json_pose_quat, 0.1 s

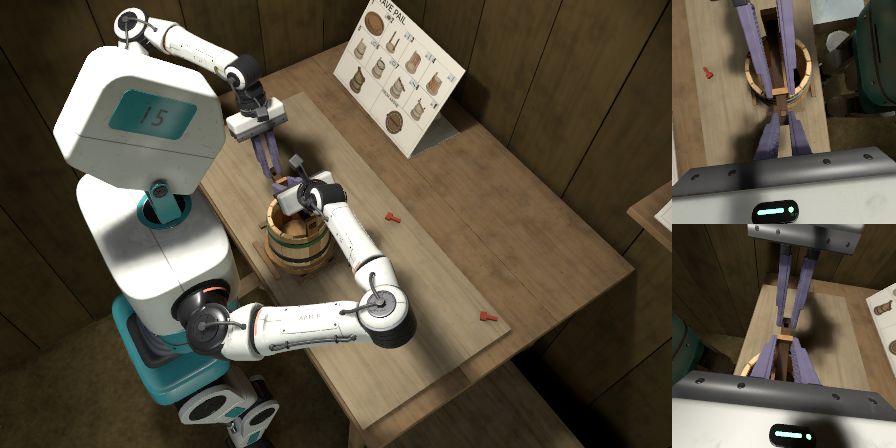R 353 75 199, -1 76 -64, 100 1 -1, 27. L 353 134 197, 0 -32 -95, -100 -1 0, 17. Base. Camera 2 -705 1299, 30 47 -83, 84 -54 0
{"right": {"position": [0.353, 0.075, 0.199], "rotation": [0.302, -0.638, -0.645, -0.294], "gripper": 0.027}, "left": {"position": [0.353, 0.134, 0.197], "rotation": [0.114, 0.703, -0.693, 0.112], "gripper": 0.017}, "base": [0.000, 0.000, 0.000]}

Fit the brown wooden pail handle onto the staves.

{"right": {"position": [0.352, 0.075, 0.199], "rotation": [0.301, -0.637, -0.645, -0.295], "gripper": 0.000}, "left": {"position": [0.353, 0.125, 0.197], "rotation": [0.114, 0.703, -0.693, 0.114], "gripper": 0.000}}
